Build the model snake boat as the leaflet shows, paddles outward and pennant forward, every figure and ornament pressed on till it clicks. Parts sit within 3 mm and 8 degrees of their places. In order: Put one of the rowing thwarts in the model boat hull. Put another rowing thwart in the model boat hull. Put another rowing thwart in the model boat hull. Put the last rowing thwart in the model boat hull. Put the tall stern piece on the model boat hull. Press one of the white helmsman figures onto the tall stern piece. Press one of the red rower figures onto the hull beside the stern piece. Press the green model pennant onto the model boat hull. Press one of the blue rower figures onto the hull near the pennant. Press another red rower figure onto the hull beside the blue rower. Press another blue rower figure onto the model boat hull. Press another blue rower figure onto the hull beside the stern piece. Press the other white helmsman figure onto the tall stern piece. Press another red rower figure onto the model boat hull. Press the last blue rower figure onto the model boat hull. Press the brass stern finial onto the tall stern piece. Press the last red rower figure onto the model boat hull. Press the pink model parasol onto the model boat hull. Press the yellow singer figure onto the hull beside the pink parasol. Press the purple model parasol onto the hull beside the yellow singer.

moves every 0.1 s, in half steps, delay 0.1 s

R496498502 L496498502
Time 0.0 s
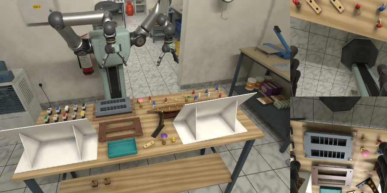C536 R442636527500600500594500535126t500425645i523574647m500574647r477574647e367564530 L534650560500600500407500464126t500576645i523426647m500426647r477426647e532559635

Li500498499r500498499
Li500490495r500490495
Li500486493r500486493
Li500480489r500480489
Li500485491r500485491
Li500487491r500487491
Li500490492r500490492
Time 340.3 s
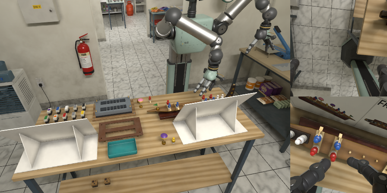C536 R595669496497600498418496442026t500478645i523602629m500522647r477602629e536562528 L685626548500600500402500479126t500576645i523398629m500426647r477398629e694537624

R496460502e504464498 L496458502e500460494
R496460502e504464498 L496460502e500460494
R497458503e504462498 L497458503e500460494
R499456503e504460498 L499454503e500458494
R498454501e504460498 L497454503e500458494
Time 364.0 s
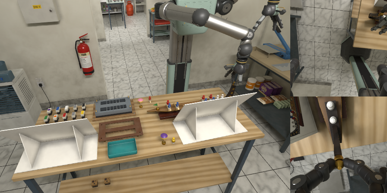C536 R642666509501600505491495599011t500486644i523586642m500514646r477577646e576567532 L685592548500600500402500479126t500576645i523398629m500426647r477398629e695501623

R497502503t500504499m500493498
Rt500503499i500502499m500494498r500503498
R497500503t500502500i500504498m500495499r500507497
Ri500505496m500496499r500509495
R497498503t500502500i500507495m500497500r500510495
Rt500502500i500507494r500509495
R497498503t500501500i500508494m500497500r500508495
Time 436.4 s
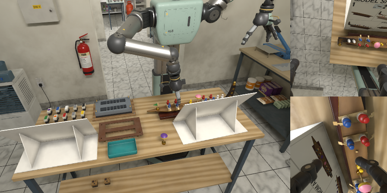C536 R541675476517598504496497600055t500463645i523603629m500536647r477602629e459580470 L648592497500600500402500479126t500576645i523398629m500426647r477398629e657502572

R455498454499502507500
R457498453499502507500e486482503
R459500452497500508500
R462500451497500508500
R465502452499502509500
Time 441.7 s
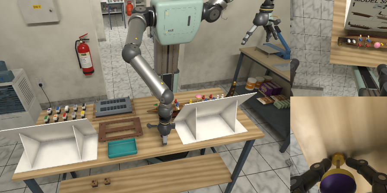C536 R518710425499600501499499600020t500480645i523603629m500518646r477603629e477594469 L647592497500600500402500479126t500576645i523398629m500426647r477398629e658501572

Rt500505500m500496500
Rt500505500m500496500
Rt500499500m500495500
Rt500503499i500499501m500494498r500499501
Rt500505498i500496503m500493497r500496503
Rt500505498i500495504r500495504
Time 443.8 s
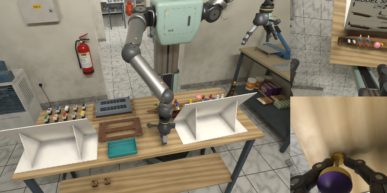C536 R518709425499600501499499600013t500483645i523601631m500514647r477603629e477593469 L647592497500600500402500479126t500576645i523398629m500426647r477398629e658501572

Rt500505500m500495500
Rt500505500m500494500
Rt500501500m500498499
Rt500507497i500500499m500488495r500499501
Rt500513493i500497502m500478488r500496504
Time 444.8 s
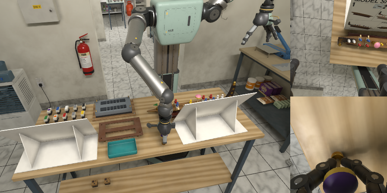C536 R518709425499600501499499600005t500488644i523591638m500511647r477594637e477593469 L647592497500600500402500479126t500576645i523398629m500426647r477398629e658501572

Ri500495503r500493504
R498494501i500498501r500493504
R499494503r500494504
R499492503i500498501r500494503
Ri500496502
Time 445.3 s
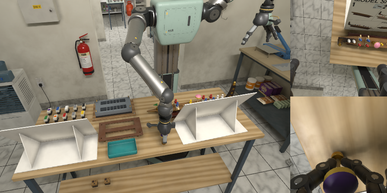C536 R518708425499600501499499600005t500488644i523588640m500511647r477585642e476593469 L647592497500600500402500479126t500576645i523398629m500426647r477398629e658501572

R498494501
R499494503i500496502r500497501
R499496503i500496502r500497501
hold
hold
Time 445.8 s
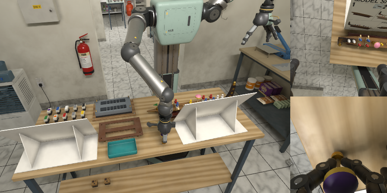C536 R518707425499600501499499600005t500488644i523582644m500511647r477578645e476592469 L647592497500600500402500479126t500576645i523398629m500426647r477398629e658501572

R499494503i500497501
R499488503
R498476501
R499466503
R498456505
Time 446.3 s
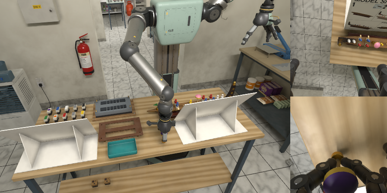C536 R518703425499600501499499600005t500488644i523579645m500511647r477578645e474590468 L647592497500600500402500479126t500576645i523398629m500426647r477398629e658501572

R497450508
R496446510
R496446517
R497448523e475466502
R499452533e475468502
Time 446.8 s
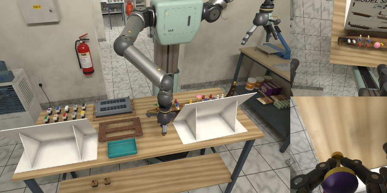C536 R518689428500600500499500600005t500488644i523579645m500511647r477578645e467581468 L647592497500600500402500479126t500576645i523398629m500426647r477398629e658501572

R500456541
R501462545
R506468547502498499500
R507476549
R509478548502498499500
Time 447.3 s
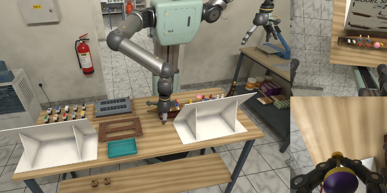C536 R519680440500600501498499600005t500488644i523579645m500511647r477578645e460576469 L647592497500600500402500479126t500576645i523398629m500426647r477398629e657502572

R514480549502496499500
R519482551504496500500
R522484554
R525486555502498499500
R527490554502498499500
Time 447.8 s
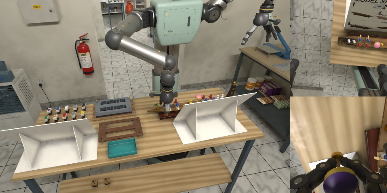C536 R524676454500600503496497600005t500488644i523579645m500511647r477578645e459575470 L647592497500600500402500479126t500576645i523398629m500426647r477398629e657502572

R526494552502498499500e519498494
R527496549502496499500e527486491 Le500498494
R529498549e532482489
R529498549503498501500e530492490
R530496546504498500500 Le498500494
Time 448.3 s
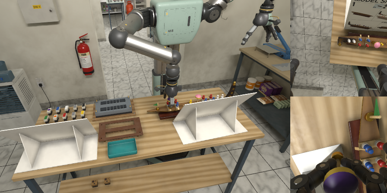C536 R532675467500600504493496600005t500488644i523579645m500511647r477578645e466573467 L648592496500600500402500479126t500576645i523398629m500426647r477398629e657502572

R531500548
R532498545501498497500
R531502548502496499500
R534496545502496499500
R535498542
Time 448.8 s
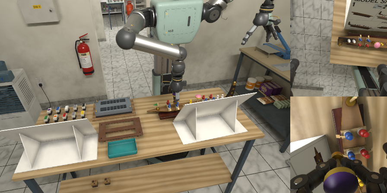C536 R541675480500600506491494599005t500488644i523579645m500511647r477578645e475574466 L647592497500600500402500479126t500576645i523398629m500426647r477398629e657501572

R536502541502498499500
R539506542e552502496
R541512542e561494496
R543518541e560504499
R536526535
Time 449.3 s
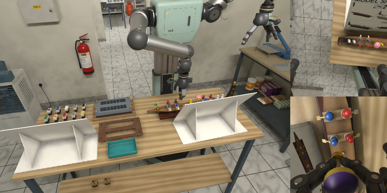C536 R553678491500600507490493599005t500488644i523579645m500511647r477578645e489575465 L648592497500600500402500479126t500576645i523398629m500426647r477398629e657501572

R526530526
R512534514
R502540506
R499538503
R498534501e500532504
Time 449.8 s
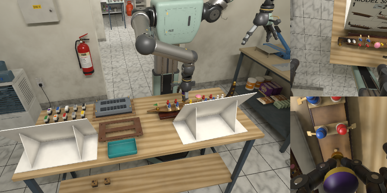C536 R557688494500600507490493599005t500488644i523579645m500511647r477578645e495583466 L648592497500600500402500479126t500576645i523398629m500426647r477398629e657501572

R496526502e497528503
R496516502e499518503
R498506501
hold
hold
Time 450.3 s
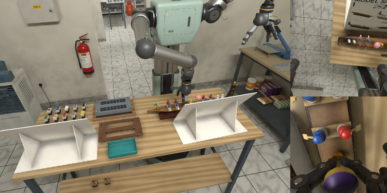C536 R557692494500600507490493599005t500488644i523579645m500511647r477578645e495587466 L648592497500600500402500479126t500576645i523398629m500426647r477398629e657502572

hold
R496502502500498500500
R496504502503498501500
R498504501
R498502501
R496502502
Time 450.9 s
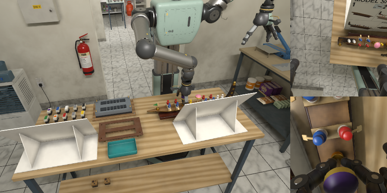C536 R557693494500600509489491599005t500488644i523579645m500511647r477578645e495588467 L648592497500600500402500479126t500576645i523398629m500426647r477398629e657502572

R496502502
R498504501
hold
R497504503
R497506503
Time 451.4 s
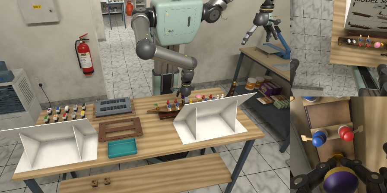C536 R557694494500600509489491599005t500488644i523579645m500511647r477578645e495588467 L648592497500600500402500479126t500576645i523398629m500426647r477398629e657502572

R498506501
R498506501
R496508502
R496510502
R496514502
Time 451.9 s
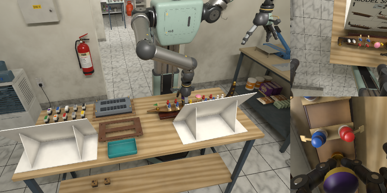C536 R557695494500600508489492599005t500488644i523579645m500511647r477578645e495589467 L648592497500600500402500479126t500576645i523398629m500426647r477398629e657502572

R496518502
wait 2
R495512504
R495508504
R497502503
R497498503
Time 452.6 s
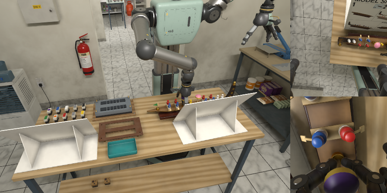C536 R557695494500600508489492599005t500489644i523579645m500512647r477578645e495589467 L648593496500600500402500479126t500576645i523398629m500426647r477398629e657502572

hold
hold
Rt500513495i500499501m500476488
Rt500510496m500481491
R496496502t500508497m500484493
R496492502t500506498i500499500m500487494
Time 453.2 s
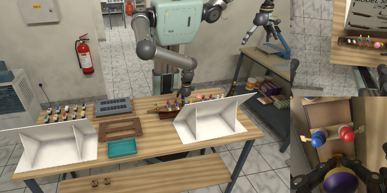C536 R557695494500600508489492599005t500488644i523578645m500511647r477578645e495589467 L648592497500600500402500479126t500576645i523398629m500426647r477398629e657502572

R496490502t500505498m500489495
R498490501t500505498i500501499m500491496r500501500
Rt500504499i500503498m500495498r500503499
R499494503i500505498r500504498
Rt500503499i500506497m500496498r500505497
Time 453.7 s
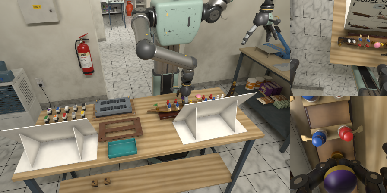C536 R557694494500600509489491599002t500488645i523580644m500508646r477580644e495588467 L648592497500600500402500479126t500576645i523398629m500426647r477398629e657502572

Ri500506497r500506497
Ri500505497m500497499r500505497
Ri500505497r500505498
R498496501i500504498r500504498
R496494502i500503498
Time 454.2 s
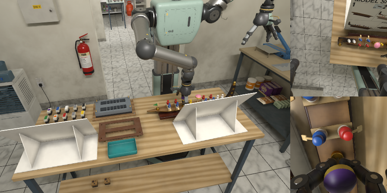C536 R557693494500600509489491599003t500488645i523587640m500508646r477588640e495588467 L648592497500600500402500479126t500576645i523398629m500426647r477398629e657502572

R496494502i500502499r500501499
Ri500502499r500501499
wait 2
Rt500502499m500498499
Rt500499500i500499500m500499500r500499500
Rm500501500
Rt500499500m500501500
Rt500499500m500502500
Rt500498500
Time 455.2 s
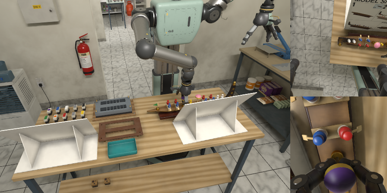C536 R557693494500600509489491599006t500486645i523589639m500510647r477588639e495588467 L648592497500600500402500479126t500576645i523398629m500426647r477398629e657502572

Rt500495500i500501500m500505500r500501500
Rt500492500i500506496m500509500r500508496
Rt500489500i500510493m500512500r500510493
Rt500488500i500509493m500513500r500510493
Rt500487500i500507495m500513500r500507494
Rt500487500i500505496m500513500
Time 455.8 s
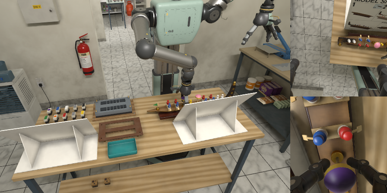C536 R557693494500600509489491599034t500473645i523599632m500525647r477601631e495588467 L648592497500600500402500479126t500576645i523398629m500426647r477398629e657502572

Rt500488500m500511500r500502498
Rt500493500r500504496
Rr500504496
hold
Rr500504496
Rr500504496
Rr500504496
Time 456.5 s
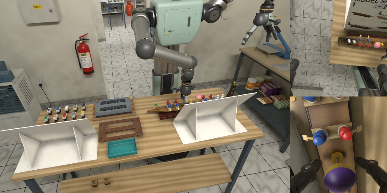C536 R557693494500600509489491599055t500463645i523602629m500535647r477599633e495588467 L648592497500600500402500479126t500576645i523398629m500426647r477398629e657502572

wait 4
Rr500504496
hold
hold
R498492501
R496484502r500504496
R497472503
R499462503
R499448503r500504496
R496436502
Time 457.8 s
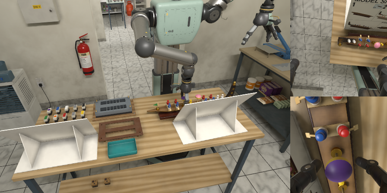C536 R557686494500600508489492599055t500463645i523602629m500535647r477598633e494583466 L648592497500600500402500479126t500576645i523398629m500426647r477398629e657502572

R494434500
R487438499t500498500m500502500r500504496e491442495
R467444494t500495500m500505500e472440496
R448452489500498500500t500492500m500508500e452442498 Le501498493
R434464488497498499500t500489500m500511500e441444503
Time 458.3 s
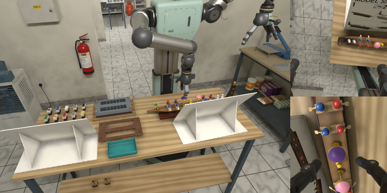C536 R552669493500600508489492599060t500461645i523602629m500538647r477598633e487568465 L648592497500600500402500479126t500576645i523398629m500426647r477398629e658501572

R429476490t500488500m500512500r500504496e436460507
R433480489498502501500t500487500m500512500
R437486489498502501500t500487500m500512500
R437488489496500502500t500487500m500512500
R434488488t500487500m500512500r500504496
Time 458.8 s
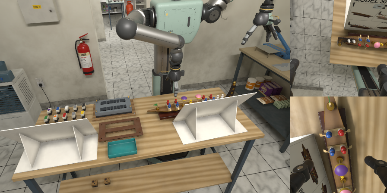C536 R534664489500600506489494599093t500444645i523602629m500555647r477598633e469561467 L647592497500600500402500479126t500576645i523398629m500426647r477398629e657502572

R434490488496500500500t500488500m500511500
R433492489t500490499
R431492490496500502500e429490527
R429494490496500502500t500498500e431490533
R431496490t500499500r500504496e427496537
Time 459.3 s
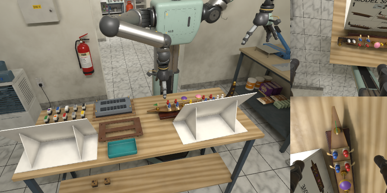C536 R516661485500600502489498599119t500431645i523602629m500568647r477597634e449559475 L647592497500600500402500479126t500576645i523398629m500426647r477398629e657502572

R428496489497500499500e426502546
R428496489496500500500
R431496490
R440496490r500504497
R452498494
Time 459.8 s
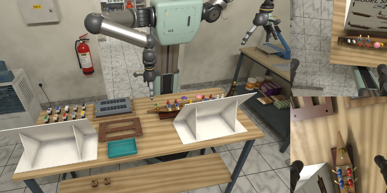C536 R497661481500600500489500599120t500430645i523602629m500568647r477597634e429560488 L647592497500600500402500479126t500576645i523398629m500426647r477398629e657501572

R468498496
R481498497r500504496
hold
Rr500504497
hold
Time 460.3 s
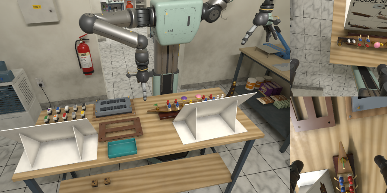C536 R491661480500600500489500599120t500430645i523602629m500568647r477599632e424561493 L647592496500600500402500479126t500576645i523398629m500426647r477398629e657501572

hold
R499498503r500501499
hold
hold
hold
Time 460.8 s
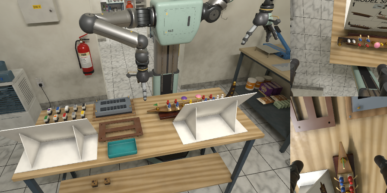C536 R491661480500600500489500599120t500430645i523602629m500568647r477602629e424561493 L647592497500600500402500479126t500576645i523398629m500426647r477398629e657501572

hold
hold
hold
hold
hold
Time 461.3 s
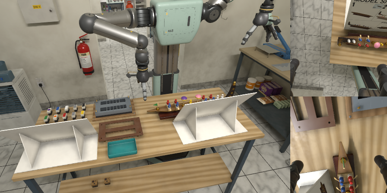C536 R491661480500600500489500599120t500430645i523602629m500568647r477602629e424561493 L647592497500600500402500479126t500576645i523398629m500426647r477398629e657501572

done
